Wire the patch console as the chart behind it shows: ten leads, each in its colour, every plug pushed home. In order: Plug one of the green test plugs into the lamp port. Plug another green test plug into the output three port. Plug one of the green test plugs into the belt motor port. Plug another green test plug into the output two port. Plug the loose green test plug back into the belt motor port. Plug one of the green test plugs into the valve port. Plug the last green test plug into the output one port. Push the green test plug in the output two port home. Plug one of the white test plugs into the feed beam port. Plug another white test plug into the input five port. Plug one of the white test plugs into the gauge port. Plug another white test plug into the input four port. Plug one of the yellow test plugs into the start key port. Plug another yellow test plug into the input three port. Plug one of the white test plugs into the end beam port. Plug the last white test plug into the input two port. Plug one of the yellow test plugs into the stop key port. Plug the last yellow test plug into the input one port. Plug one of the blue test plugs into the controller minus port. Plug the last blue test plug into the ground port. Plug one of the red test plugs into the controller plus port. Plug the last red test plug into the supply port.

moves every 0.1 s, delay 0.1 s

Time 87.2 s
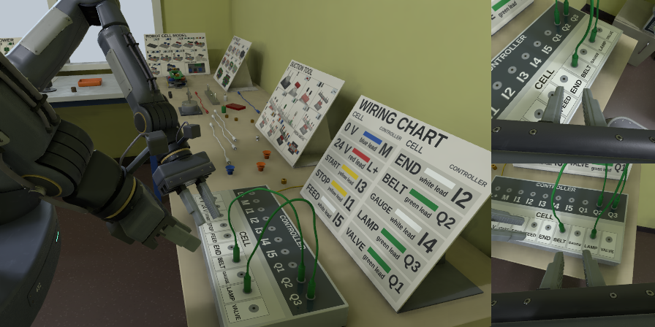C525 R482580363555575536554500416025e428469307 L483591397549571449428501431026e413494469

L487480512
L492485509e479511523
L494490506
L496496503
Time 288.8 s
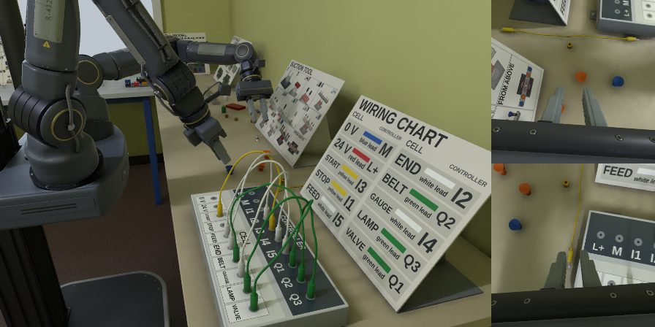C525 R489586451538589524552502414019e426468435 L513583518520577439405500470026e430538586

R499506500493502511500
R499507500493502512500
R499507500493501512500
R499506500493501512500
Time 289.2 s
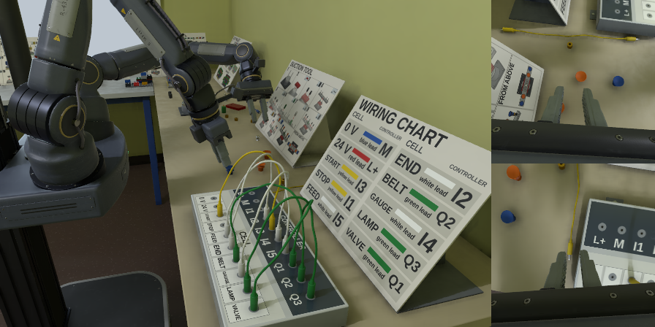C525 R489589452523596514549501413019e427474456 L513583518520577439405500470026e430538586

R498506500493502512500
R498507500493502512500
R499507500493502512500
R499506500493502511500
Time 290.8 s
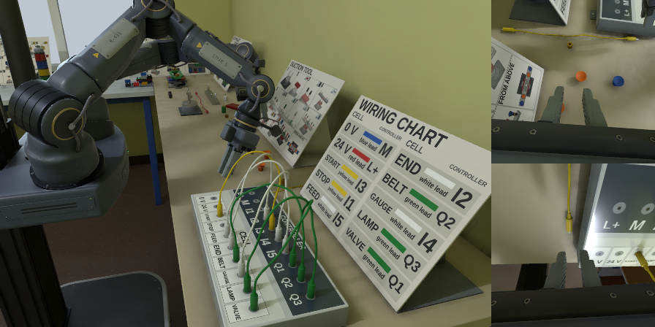C525 R488598454458588477542496409019e447504481 L513583518520577439405500470026e430538586

R499504500494502512500e517526502
R499503501494502511500
R498501501495501510500
R498501501496501507500
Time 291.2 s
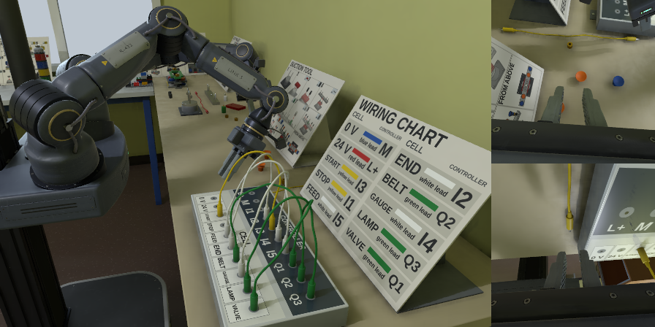C525 R488600454443577470540494409019e454514482 L513583518520577439405500470026e430538586

R499501500497501504500
hold
R500500499500500501500
hold
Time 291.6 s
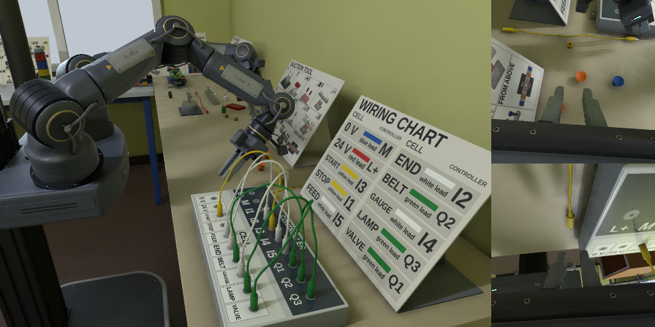C525 R487601455438571467540492409019e457519482 L513583518520577439405500470026e430538586

hold
R499501499
R500504499
R500507499500499500500
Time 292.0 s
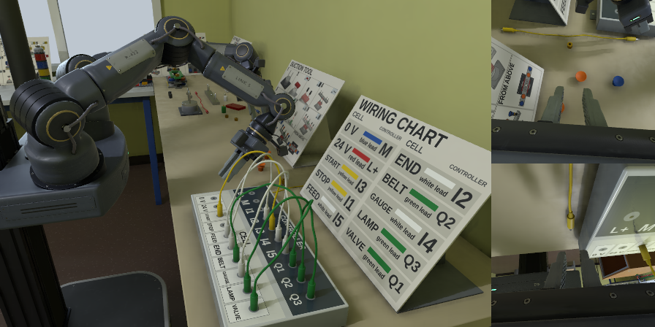C525 R487601455437571467540493409019e457519482 L513583518520577439405500470026e430538586

R500510499
R500512498500499500500
R500512498500499500500
R500512498
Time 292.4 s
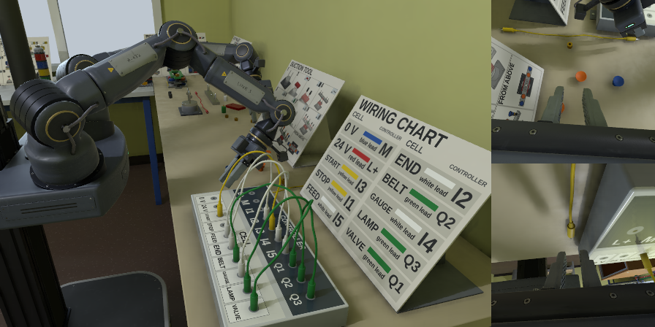C525 R488606454438570466541493409019e458521482 L513583518520577439405500470026e430538586

R500511499
R500509499
R500507499
R500505499
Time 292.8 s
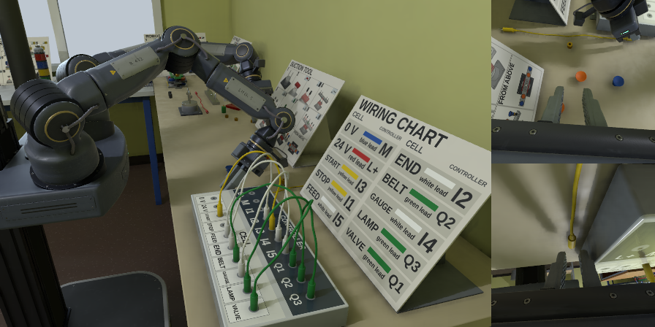C525 R488610454438570466542493409019e460524482 L513583518520577439405500470026e430538586

R500503499e501506502
hold
R499500499
hold
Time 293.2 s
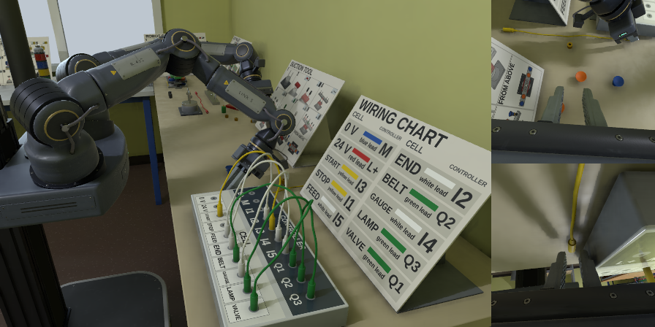C525 R488611454438570466542493409019e460526482 L513583518520577439405500470026e430538586

hold
R499501499
R498503499
R498505499
R499505499
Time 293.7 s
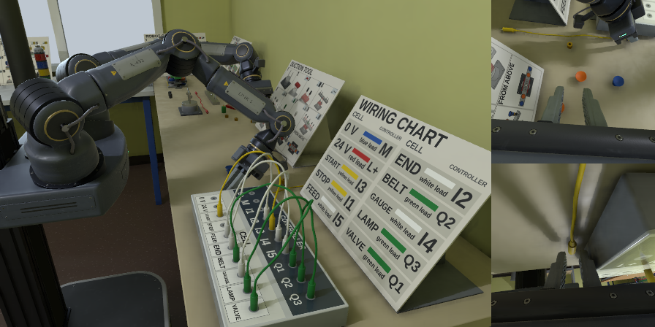C525 R488613454438570466542493409019e460527482 L513583518520577439405500470026e430538586

R499505499
R499504499
hold
hold
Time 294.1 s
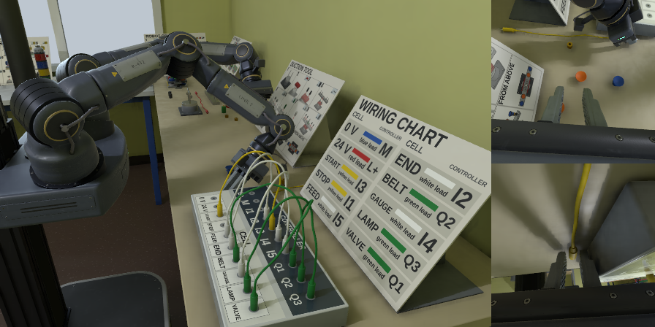C525 R488614454438570466542493409019e460528482 L513583518520577439405500470026e430538586

hold
R499499500500500500481
hold
hold
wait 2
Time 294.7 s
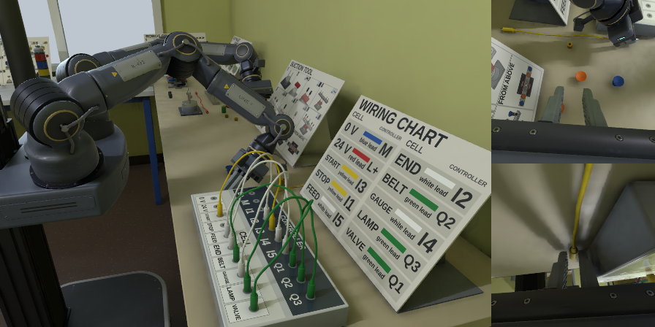C525 R488614454438570466542493409012e460528482 L513583518520577439405500470026e430538586

hold
hold
hold
hold
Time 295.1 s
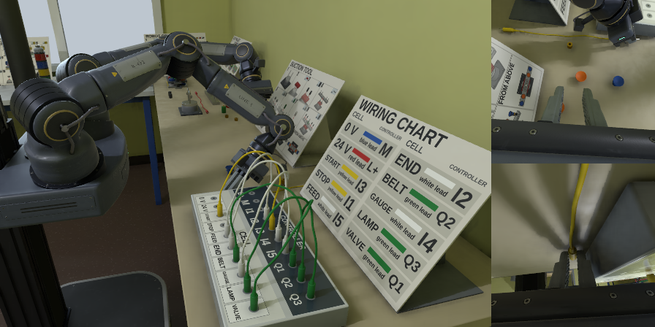C525 R488614454438570466542493409011e460528482 L513583518520577439405500470026e430538586

R500498499
R500496500
R499493500
R499490500
R500487500
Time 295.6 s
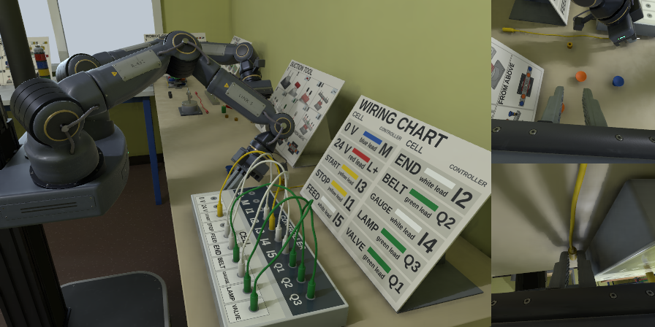C525 R488613454438570466542493409011e460526482 L513583518520577439405500470026e430538586

R501484500500500499500
R502480501501500498500
R502477501502500498500e494487499
R502476500502500497500
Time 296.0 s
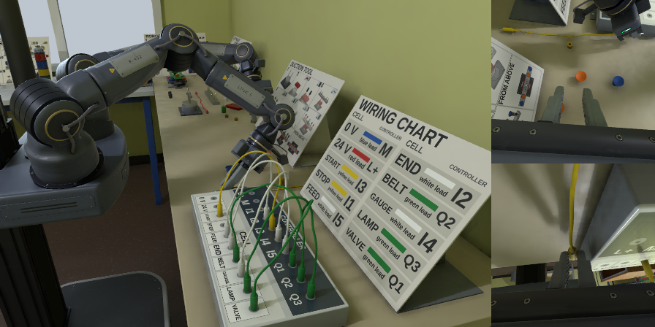C525 R489605455439572466542493409011e458520482 L513583518520577439405500470026e430538586

R502477500502501495500
R502476500503501493500
R501477500503500493500
R502476499503500493500
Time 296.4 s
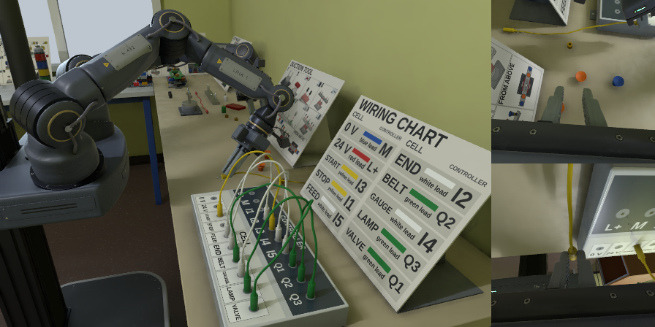C525 R490596455445578470540493409011e453511481 L513583518520577439405500470026e430538586

R503475498504500492500
R502474497504500492500e485477496
R503473497504500491500
R503474498504500492500
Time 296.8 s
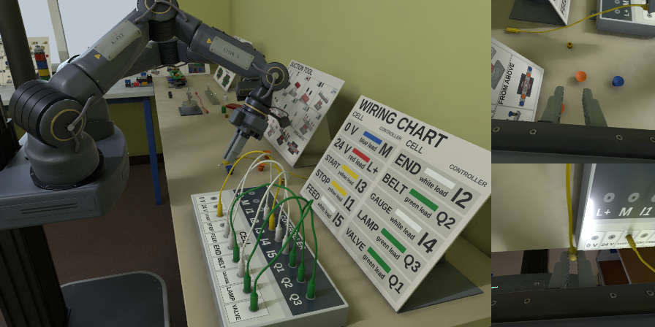C525 R491587455453584474540494408011e448503479 L513583518520577439405500470026e430538586

R503475498504500492500
R503475498504500492500
R503475499504501491500e484483494
R502476499504501491500
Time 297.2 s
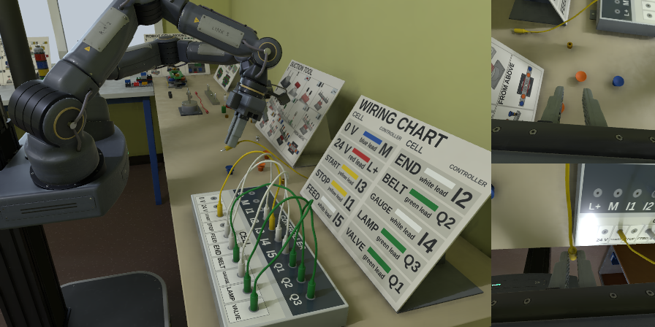C525 R493575454464591480539494408011e440492475 L513583518520577439405500470026e430538586

R501477498504500492500
R500477498504500492500
R499477499504500491500
R498477499504500491500
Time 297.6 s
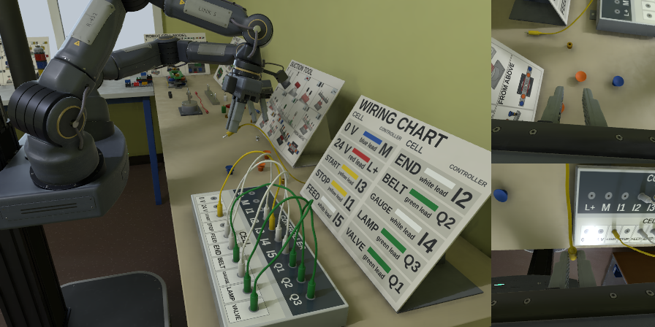C525 R493567454474595485538495407011e434486473 L513583518520577439405500470026e430538586

R496478499504500491500e478486493
R496480499504501491500
R496481500504501491500
R496481499504500491500
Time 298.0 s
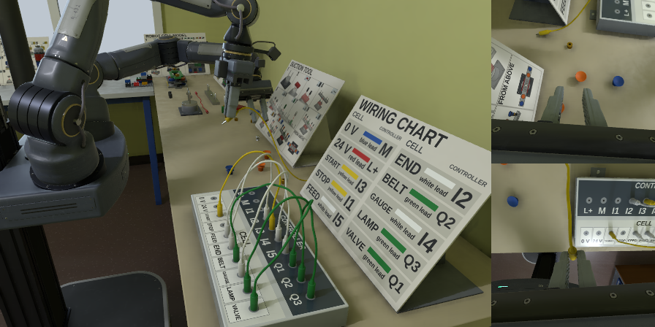C525 R492557454489599491536496407011e422478468 L513583518520577439405500470026e430538586

R496481498504500491500
R496483497504500491500
R496484496504500491500
R496483497504500491500
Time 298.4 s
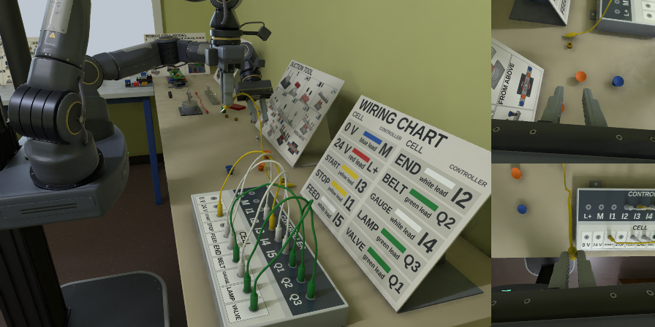C525 R491550454501600497536497407011e413473462 L513583518520577439405500470026e430538586

R496482498504501491500e478493490
R496481499504501491500
R496481499504500491500
R497480499505500491500
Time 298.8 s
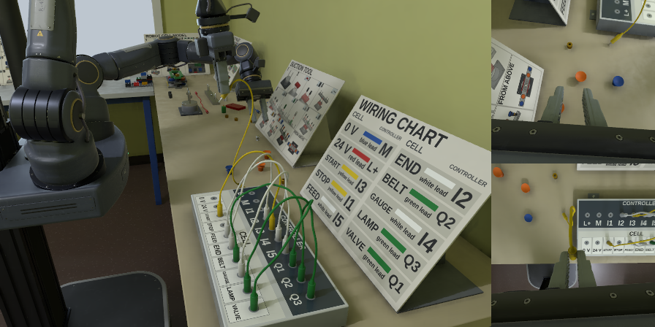C525 R490542453515599503535498406011e403470457 L513583518520577439405500470026e430538586

R497481499505500491500
R497480498504501491500e479498492
R496481498504501491500
R496481498504500491500
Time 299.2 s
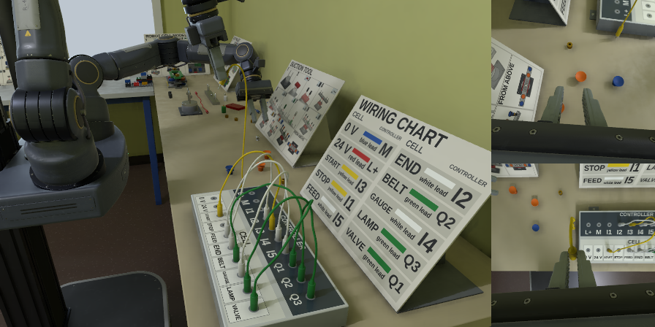C525 R489534453527596509534500406011e394469452 L513583518520577439405500470026e430538586

R496483498504500493500
R496486498503500494500
R497489499502500495500
R497492499501500496500
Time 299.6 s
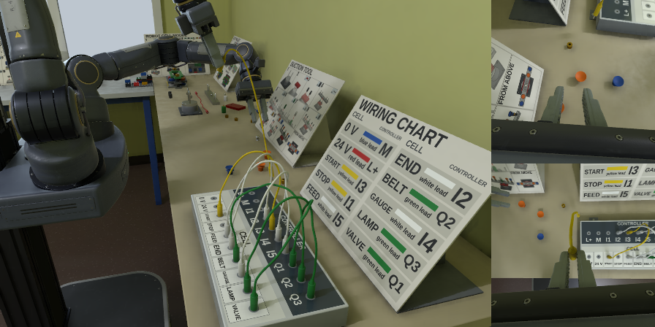C525 R488529453536592514534501406011e388469450 L513583518520577439405500470026e430538586

R498495499501500498500
hold
hold
hold
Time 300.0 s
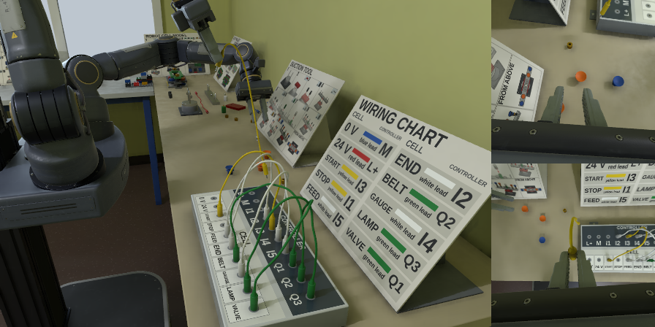C525 R487526453539591515534501406011e386469449 L513583518520577439405500470026e430538586

hold
hold
hold
hold
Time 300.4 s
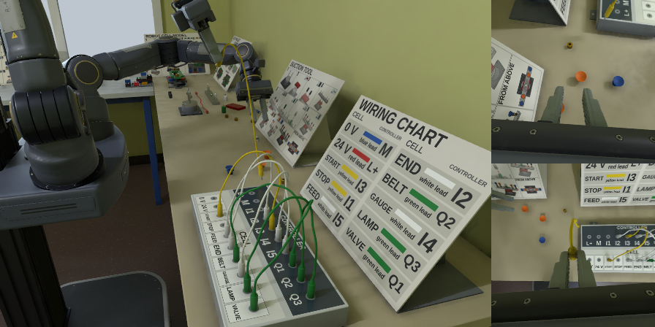C525 R487526453539591515534501406011e386469449 L513583518520577439405500470026e430538586

hold
hold
hold
hold
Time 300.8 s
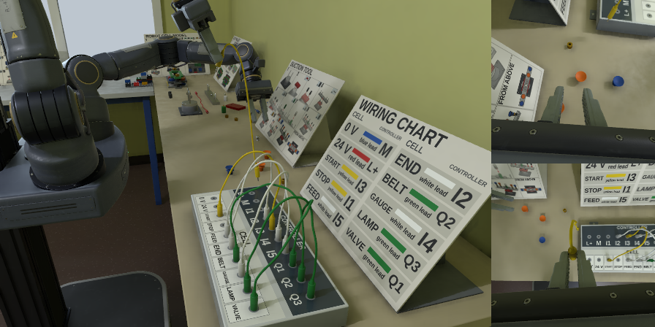C525 R487526453539591515534501406011e386469449 L513583518520577439405500470026e430538586

hold
hold
hold
hold
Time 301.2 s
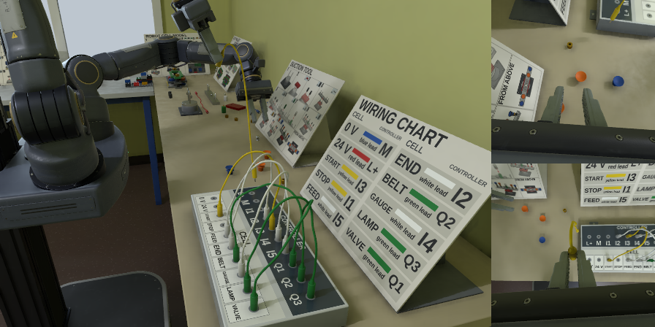C525 R487526453539591515534501406011e386469449 L513583518520577439405500470026e430538586

hold
hold
hold
hold
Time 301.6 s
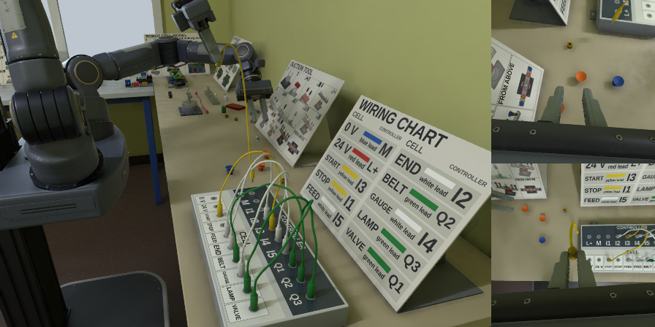C525 R487526453539591515534501406011e386469449 L513583518520577439405500470026e430538586

hold
hold
hold
hold
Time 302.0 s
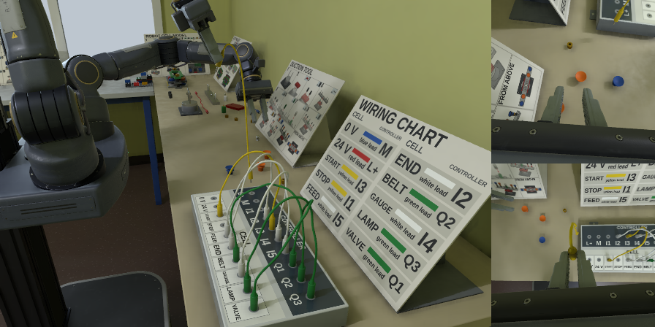C525 R487526453539591515534501406011e386469449 L513583518520577439405500470026e430538586

hold
hold
hold
hold
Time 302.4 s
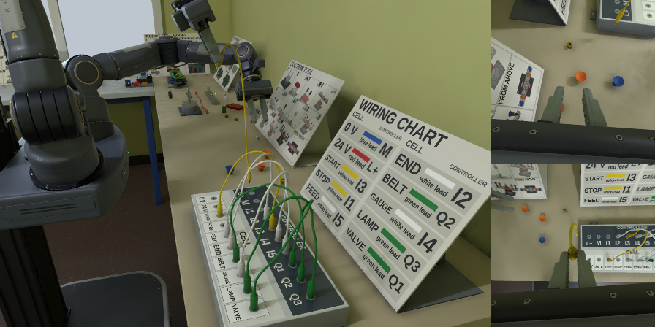C525 R487526453539591515534501406011e386469449 L513583518520577439405500470026e430538586

hold
hold
hold
hold
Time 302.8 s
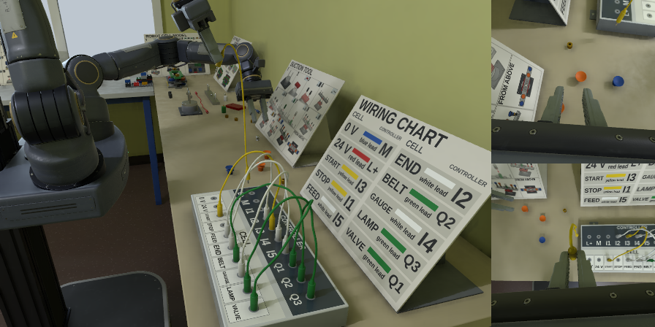C525 R487526453539591515534501406011e386469449 L513583518520577439405500470026e430538586

hold
hold
hold
hold
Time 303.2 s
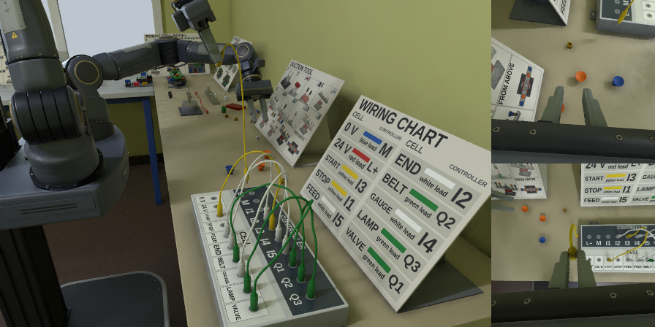C525 R487526453539591515534501406011e386469449 L513583518520577439405500470026e430538586

hold
hold
hold
hold
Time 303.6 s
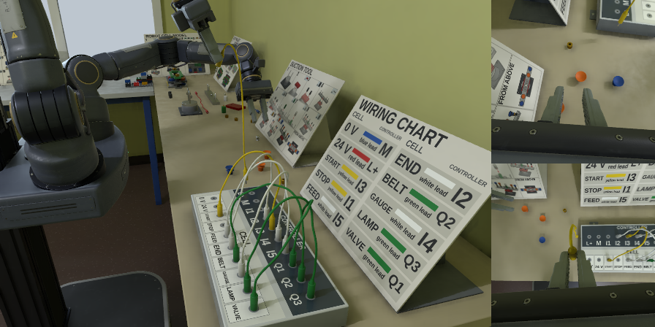C525 R487526453539591515534501406011e386469449 L513583518520577439405500470026e430538586

hold
hold
hold
hold
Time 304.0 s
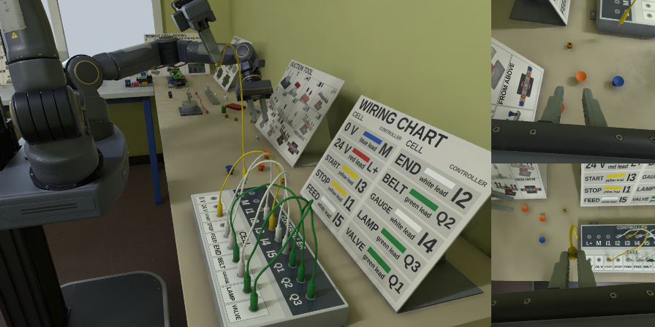C525 R487526453539591515534501406011e386469449 L513583518520577439405500470026e430538586

hold
hold
hold
hold
hold
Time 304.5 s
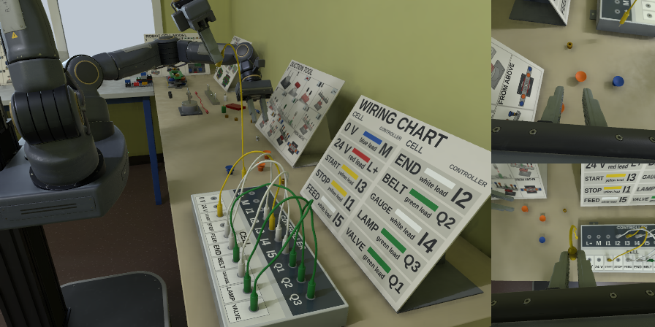C525 R487526453539591515534501406011e386469449 L513583518520577439405500470026e430538586

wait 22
L499499499500500500504
L498500496
L496502491
L493504485
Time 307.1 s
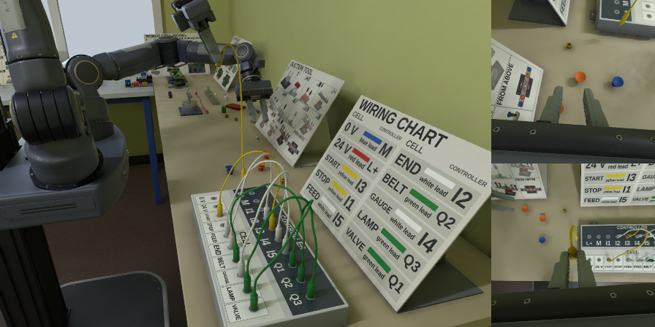C525 R487526453539591515534501406011e386469449 L513584517519576439405500470030e430538586

L491506479
L490507474
L489507471
L488507469501501500500
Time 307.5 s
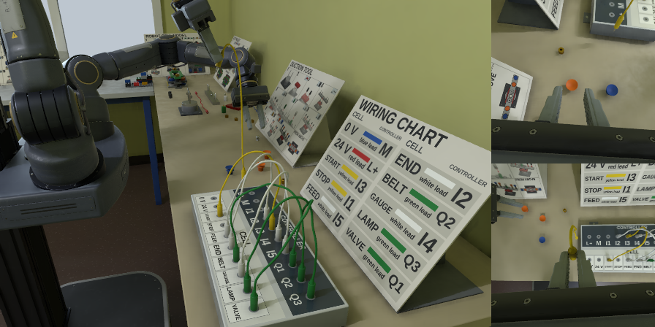C525 R487526453539591515534501406011e386469449 L509587507519577439405500470030e432537584

L488508469
L488509469e508500492
L487510468
L487508467
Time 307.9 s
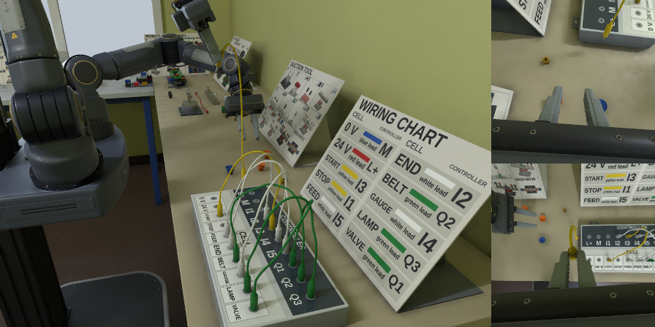C525 R487526453539591515534501406011e386469449 L504591494519577439404500470030e435536581

L488507467
L488508467
L487509467501500500500e513498485
Re500500503 L488509467
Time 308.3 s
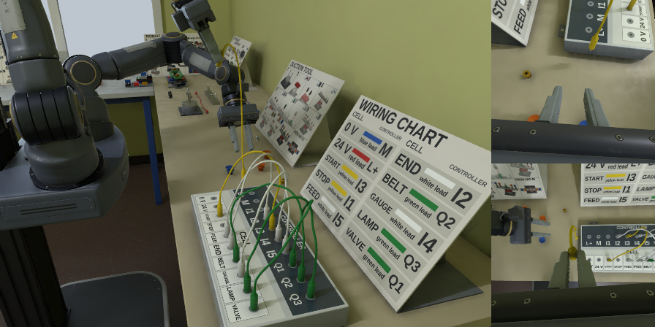C525 R487526452539591515534501406011e386469449 L500594482519577439404500470030e438535577

L492509470
L495509473
L498505477500500499500
L501505480
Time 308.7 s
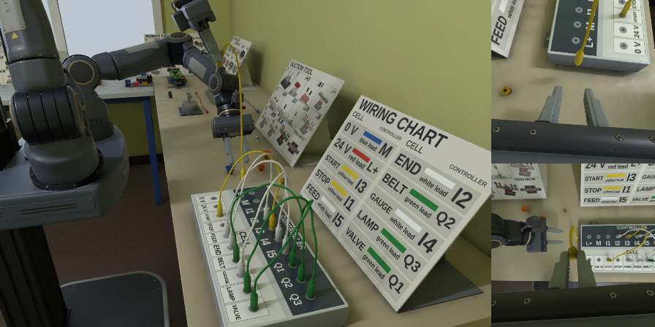C525 R487526452539591515534501406011e386469450 L498598470519578440404500470030e444534569

L503504484
L503502488
L502501493
hold
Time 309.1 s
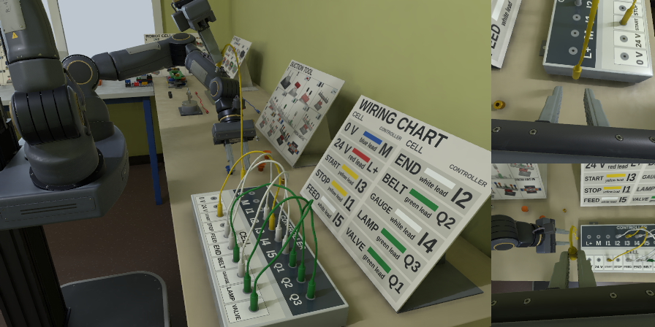C525 R487526452539591515534501406011e386469450 L499599464519578440404501471030e448534564

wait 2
L499499499500500500494
L499499498
L500499495
L500499493500500500504
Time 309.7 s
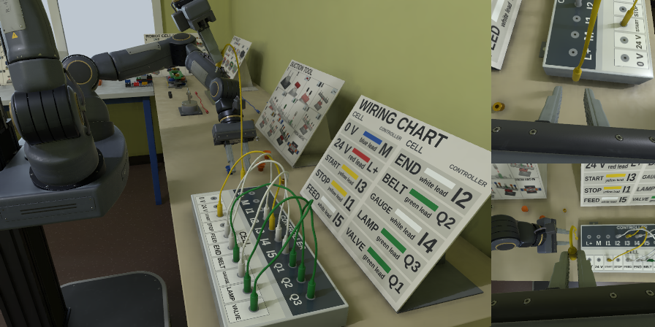C525 R487526452539591515534501406011e386469450 L499600463519578440404501471030e448534562

L500499491
L500500490
L500500491
L500499492
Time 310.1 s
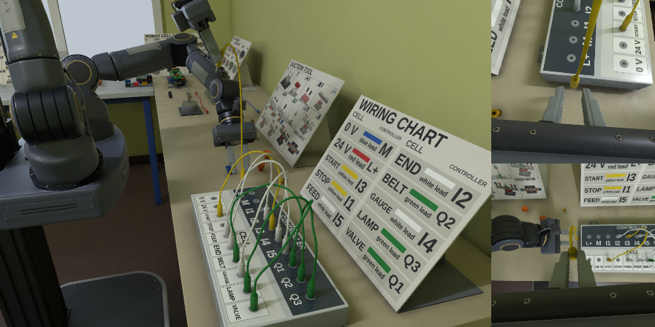C525 R487526452539591515534501406011e386469450 L499600459519578440404501471024e450534559

L500499495
L500499497500500499500
hold
hold
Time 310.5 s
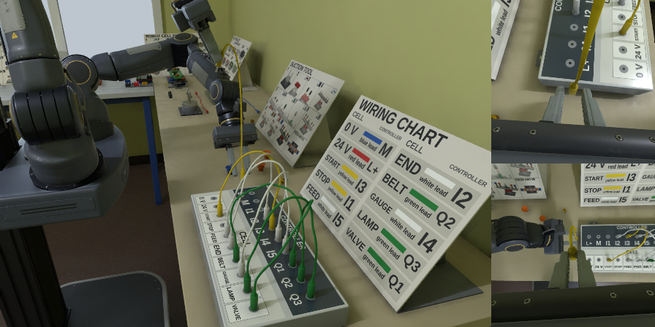C525 R487526452539591515534501406011e386469450 L500600457519577440404501471024e450534558

hold
L499499499
L499499498
L499499497
L500499497
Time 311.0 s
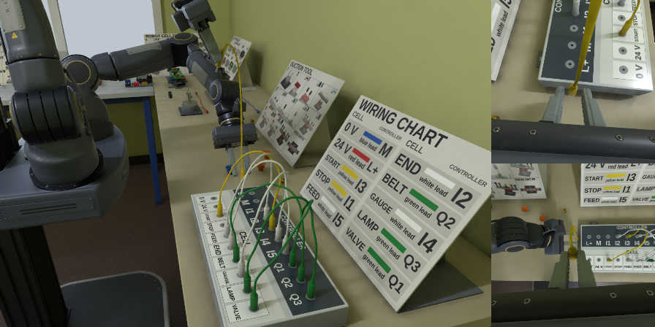C525 R487526452539591515534501406011e386469450 L500600457520577440404501471024e451534558

hold
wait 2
L499499500500500500476
hold
hold
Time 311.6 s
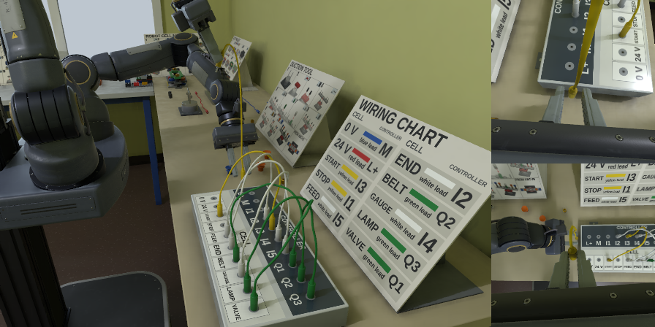C525 R487526452539591515534501406011e386469450 L500599456520577440404501471024e451534557

hold
hold
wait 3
L499498500
L500495500
